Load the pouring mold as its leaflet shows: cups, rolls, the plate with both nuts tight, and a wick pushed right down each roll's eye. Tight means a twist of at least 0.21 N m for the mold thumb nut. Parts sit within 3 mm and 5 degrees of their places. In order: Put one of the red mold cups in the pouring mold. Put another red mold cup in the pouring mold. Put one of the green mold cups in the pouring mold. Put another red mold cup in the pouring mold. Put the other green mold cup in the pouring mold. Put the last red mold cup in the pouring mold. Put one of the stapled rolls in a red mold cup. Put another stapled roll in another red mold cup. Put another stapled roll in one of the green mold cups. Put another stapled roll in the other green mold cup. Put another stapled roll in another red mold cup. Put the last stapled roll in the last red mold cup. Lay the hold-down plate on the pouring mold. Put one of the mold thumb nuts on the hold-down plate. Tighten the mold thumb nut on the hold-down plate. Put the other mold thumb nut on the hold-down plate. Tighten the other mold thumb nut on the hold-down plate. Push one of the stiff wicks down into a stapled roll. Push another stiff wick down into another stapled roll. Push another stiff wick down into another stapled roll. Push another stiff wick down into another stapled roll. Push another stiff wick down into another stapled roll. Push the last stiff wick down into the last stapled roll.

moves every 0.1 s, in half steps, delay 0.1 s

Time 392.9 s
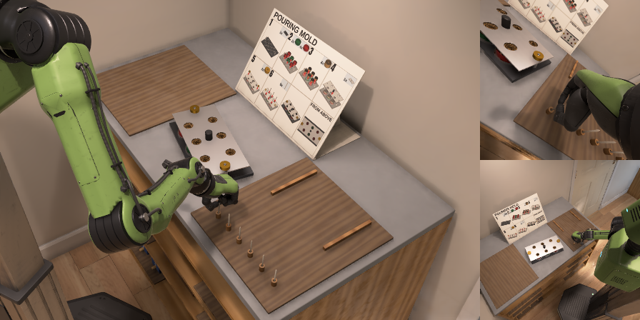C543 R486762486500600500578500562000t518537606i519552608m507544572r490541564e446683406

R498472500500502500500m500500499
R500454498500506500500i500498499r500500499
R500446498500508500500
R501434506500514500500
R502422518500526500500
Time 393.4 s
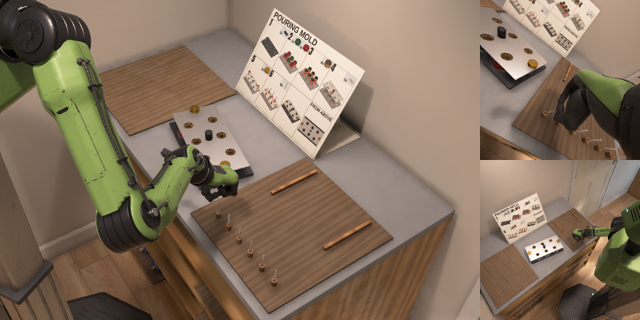C543 R486752486500600500581500558000t518538606i519551607m507544570r490541562e450678403

R503432544500528500500
R504460576500518498500
R507484598500504500500
R508496608500494500500
R510500610500486500500
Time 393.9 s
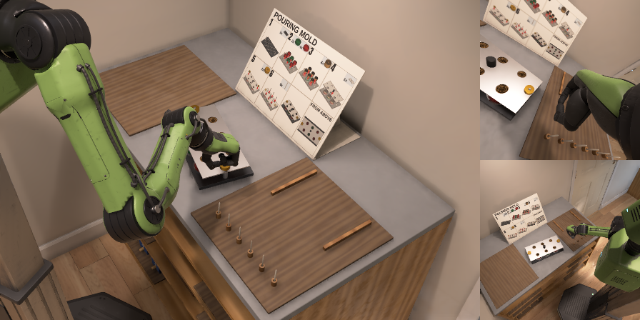C543 R487740503500600500589500546000t518538606i519551607m507544570r490541562e450688416

R512500607500482500500
R510498608500480500500
R510498606500480500500
R509498596500482500500
R507500578502486500500
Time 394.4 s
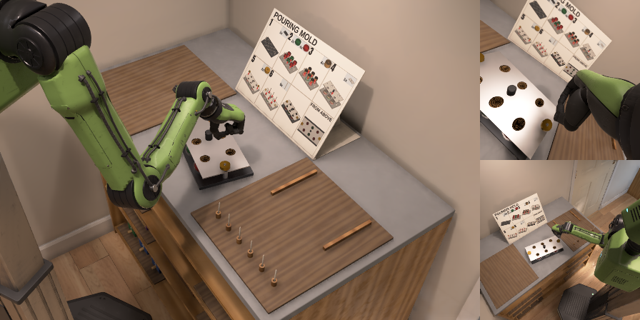C543 R490740532500600500580500560000t518538606i519551607m507544570r490541562e444701446

R503500550502490500500
R502498522
hold
hold
hold
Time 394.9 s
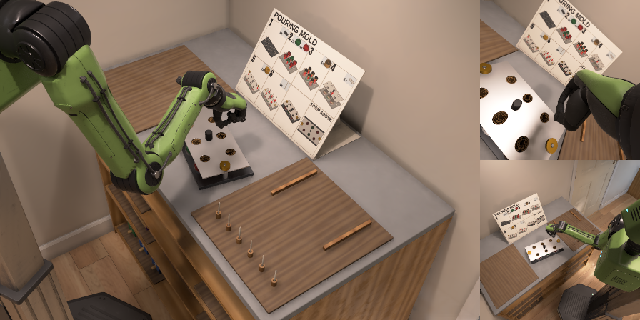C543 R491740541500600500576500565000t518538606i519551607m507544570r490541562e443702458

R497500472500504500500
R494500444500510500500
R491500418500514500500
R490500407500516500500
R487500403500516500500
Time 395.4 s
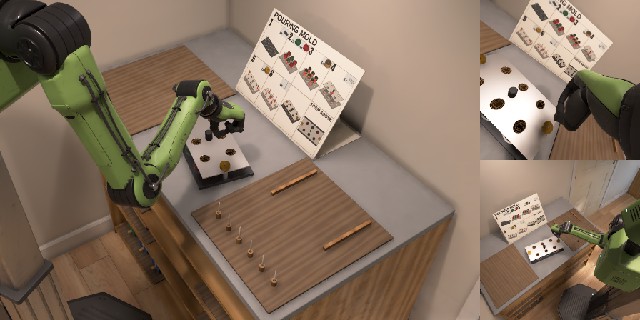C543 R489740528500600500581500558000t518538606i519551607m507544570r490541562e444701447

R487500405500516500500
R489502405500516500500
R489502405500514500500
R487500405500508500500
R488500407498504500500
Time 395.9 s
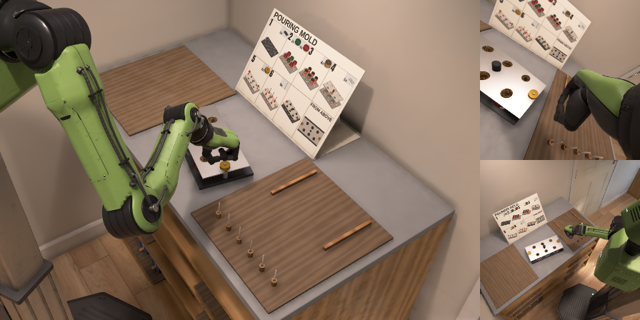C543 R486740502500600501588499547000t518538606i519551607m507544570r490541562e448691420

R491500422498498500500
R494502444500492500500
R495502470
hold
hold
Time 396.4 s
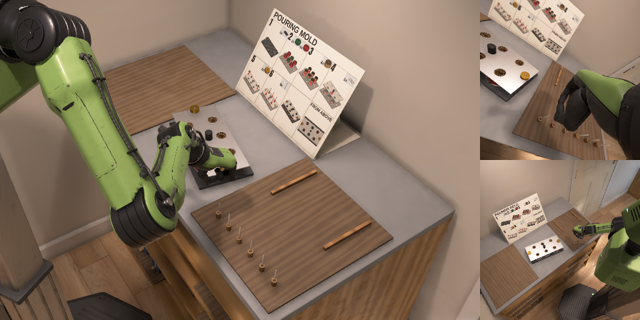C543 R485740487500600501587500549000t518538606i519551607m507544570r490541562e458672402

hold
hold
hold
hold
R507532493500490500500
R513564487500482500500t500499500i500503500m500500501r500500501
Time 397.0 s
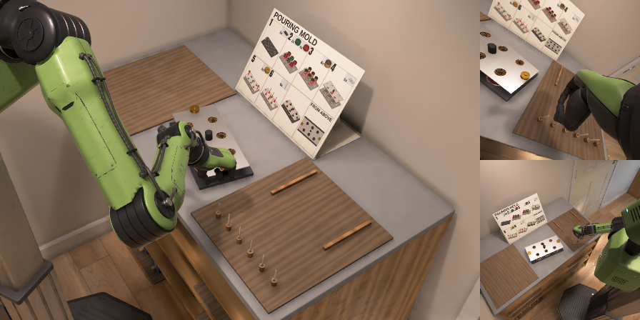C543 R485740487500600500587500549000t518538606i519551607m507544570r490541562e457672402

R514574482500484500500t500494500i499509500m500500502r500500503
R513564487500488500500t500492501i498513501m500499503r500500504
R507538493t500493501i498511500m500500502
Ri499506500m500500502
Rt500498500
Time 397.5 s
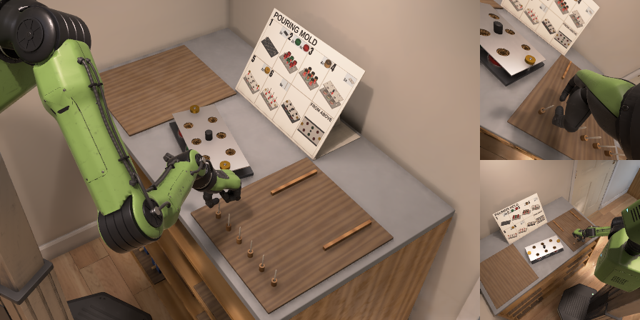C543 R488755483500600500581500559007t518531607i518563608m507543573r490541566e451677403

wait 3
R500500500
hold
hold
R495512507500498500500
R491526511500494500500
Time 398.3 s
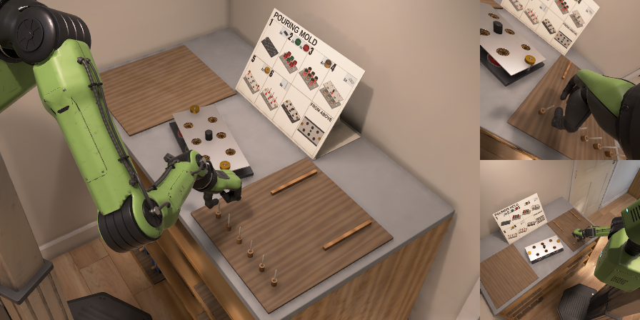C543 R488755484500600500580500559010t517529606i518565608m507543574r490541566e451677403

R493532509
R496528504500496500500
R500516502
hold
hold
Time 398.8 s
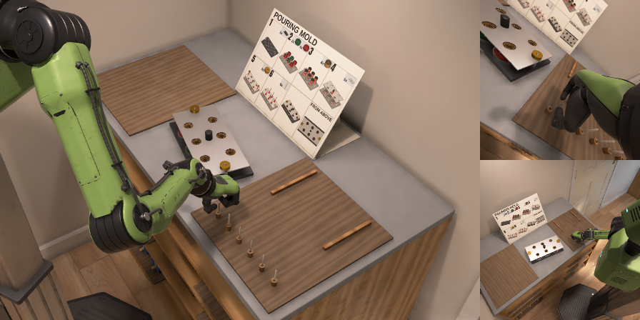C543 R487762485500600500578500562010t517529606i518565608m507543574r490541566e446683406

hold
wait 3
Rt500505500i501495500
hold
Ri501495500
Rt500502500i500495500
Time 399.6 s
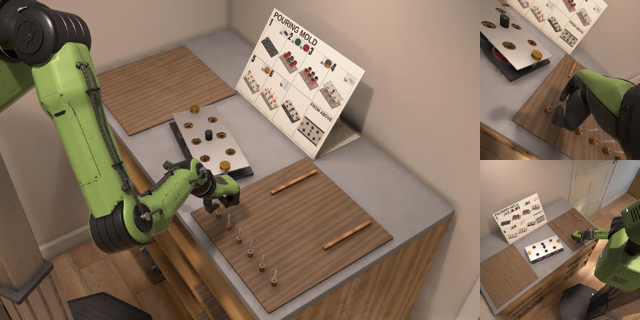C543 R487762485500600500578500562003t517533606i518560608m507543574r490541566e446682406

Ri500495500
Rt500501500i500495500
Rt500502500i501495500
Rt500503500i501495500
Rt500504500
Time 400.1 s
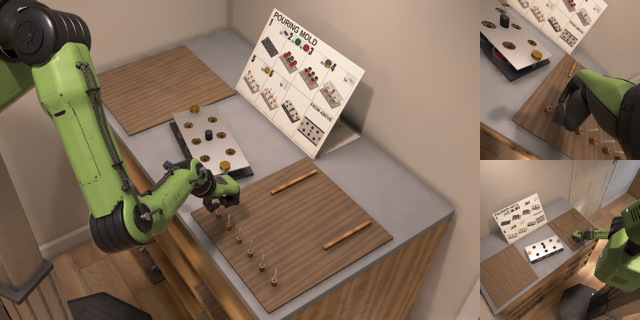C543 R487762485500600500578500562000t517536607i519553608m507543574r490541566e446682406

Rt500499499i500499499
Rt500500499m500500499r500500498
Ri500499499m500500498r500500497
Rt500503499i500498499m500500497
Rr500500498
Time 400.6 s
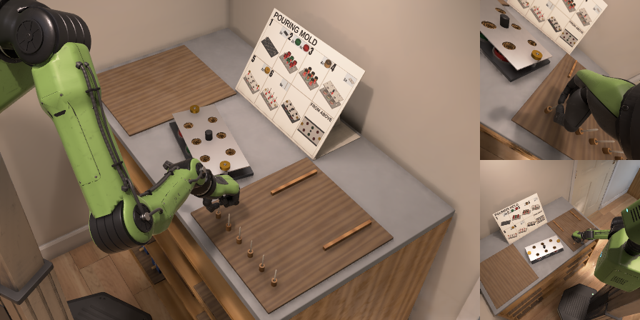C543 R487762485500600500578500562000t517536606i519552608m507543573r490541564e446682406

hold
Rm500500499
hold
R500490500
R500472500500504500500
R500456500500506500500
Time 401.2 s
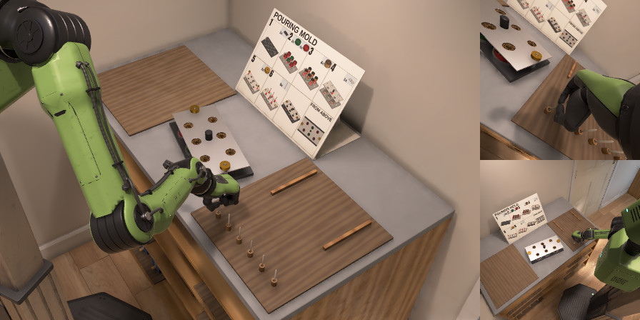C543 R487760485500600500579500562000t517537606i519552608m507544571r490541563e447682405

R498444500500508500500
R499434508500516500500
R500424518500528500500
R503434544500530500500
R504460576500518498500
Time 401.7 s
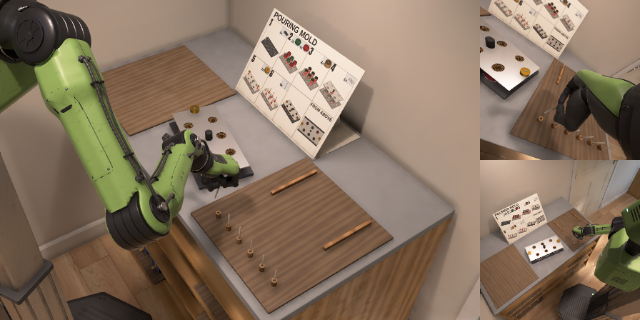C543 R487743488500600500588500548000t517537606i519552608m507543571r490541563e455675403

R505484600500504500500
R508496610498492500500
R510498610500484500500
R510498610500480500500
R510500608500480500500
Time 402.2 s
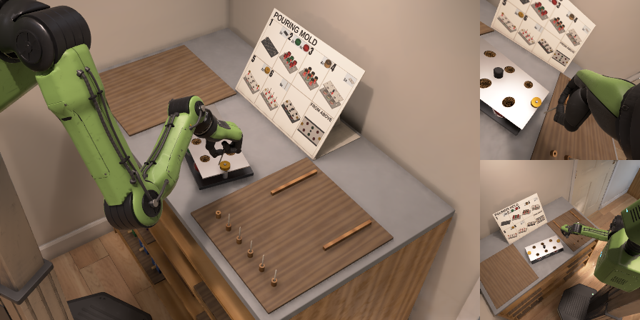C543 R489740515500600500586500550000t517537606i519552608m507543571r490541563e447695428

R508500608500480500500
R507498596502482500500
R505498578502484500500
R504500552502490500500
R502500522
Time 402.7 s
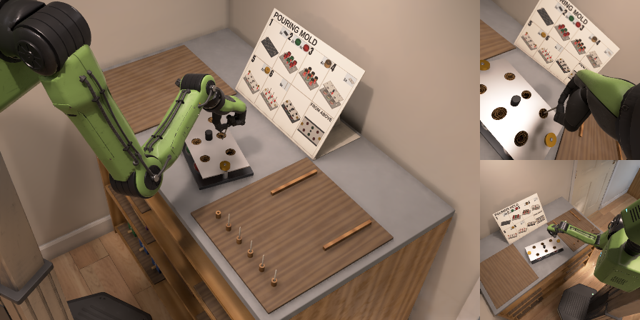C543 R491740539500600500577500564000t517537606i519552608m507543571r490541563e443702454

hold
hold
hold
hold
R502510500497482488500
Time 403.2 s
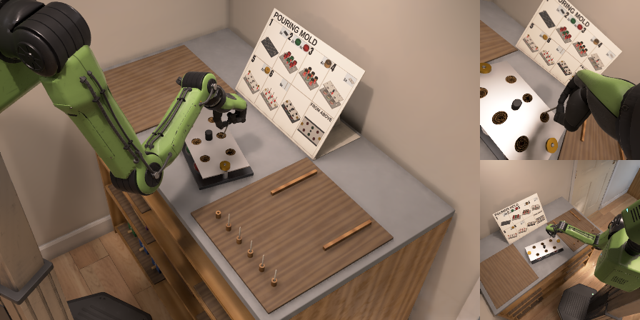C543 R491740541500600500577500564000t517537606i519552608m507543571r490541563e443702457

R504522498493464477500
R504528496495456470500
R504528498499460470500
R504528498499468474500
R502526498500476480500
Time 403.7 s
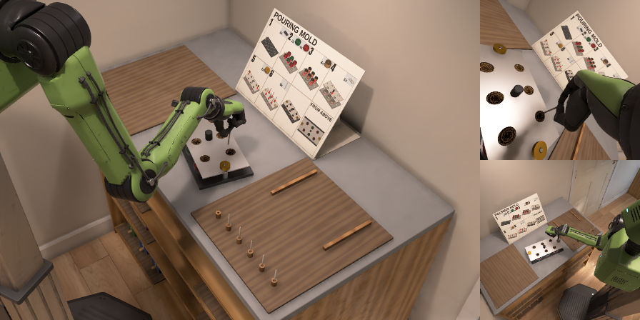C543 R493746540522598500552488585000t517537606i519552608m507543571r490541563e441702453

R500526500501486490500
R500526500
R500516500
hold
hold
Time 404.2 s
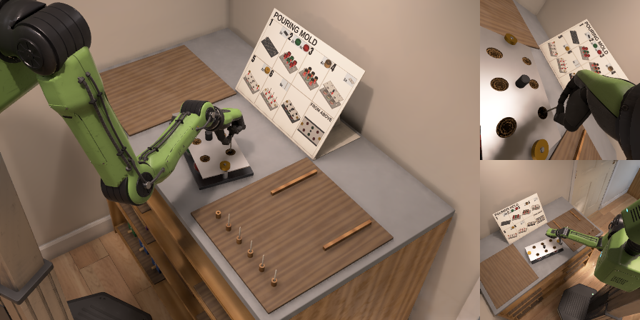C543 R493751540528596503543485589000t517537606i519552608m507543571r490541563e439703451

hold
hold
hold
hold
R502500500
R504500502
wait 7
R498504500
R498506500
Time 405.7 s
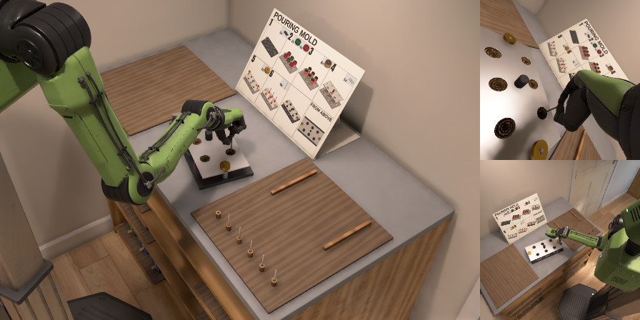C543 R494751540528596502543485589000t517537606i519552608m507543571r490541563e440703451

R498512500500498500500
R500516500
R500520500
R500524500500498500500
R500526500
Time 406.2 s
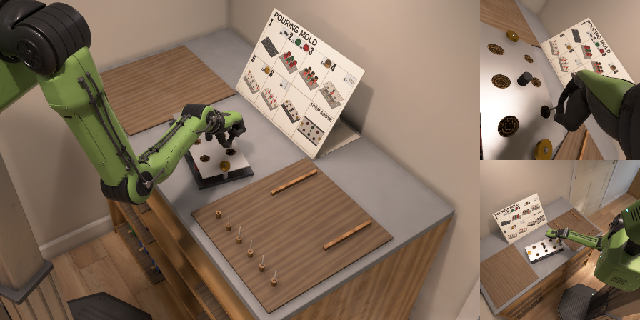C543 R494755540528596503543485589000t517537606i519552608m507543571r490541563e439703451

R500524500
R500514500
hold
hold
Rt501501500i500499500
Rt501500500
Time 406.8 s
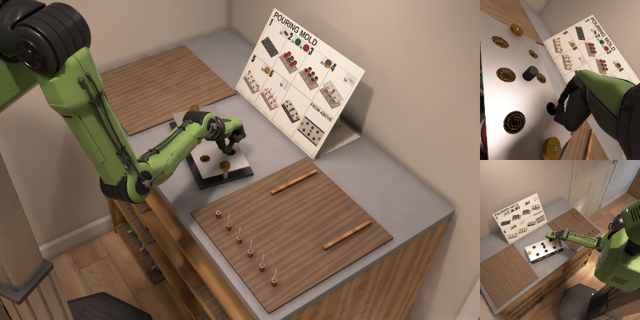C543 R494760540528596503542485590000t517537606i519552608m507543571r490541563e439703452

Rt500499500i500501500
Rt500498500i500502500
Rt499496500i499504500
Rt500494500i499509500m500500501r500500501
Rt500497500m500500502r500500502
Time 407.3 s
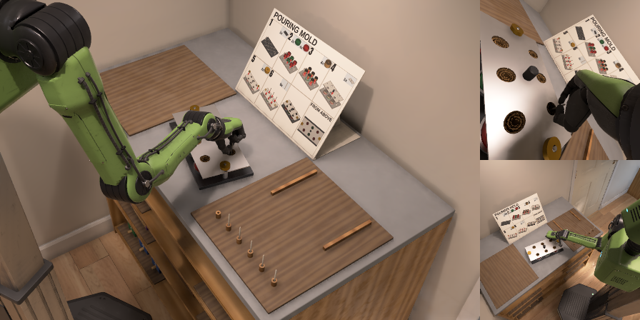C543 R494760540528596503542485590000t517534606i519554608m507543571r490541563e439703452

Rr500500503
R500496500m499500502
R500480500m499500502
R500464500500504502500
R502464500499516512500m500500501
